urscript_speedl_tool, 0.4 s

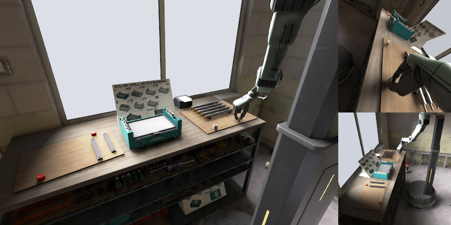R 487 594 1113, 0 100 0, -100 0 1, 0, tips 20 43 149, 22 71 150, 8 52 81, -13 49 72. Base. Camera 633, 0 44 90, 100 1 0

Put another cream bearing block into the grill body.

speedl(in_tool([0.000, 0.005, -0.060, 0.00, 0.00, 0.00]), a=5)
rq_move(255)
set_thumb([0.000, 0.000, 0.000])
set_index([0.000, 0.000, 0.000])
set_middle([0.000, 0.003, -0.004])
set_ring([0.000, 0.001, -0.002])
set_base([0.000, 0.000, 0.000])
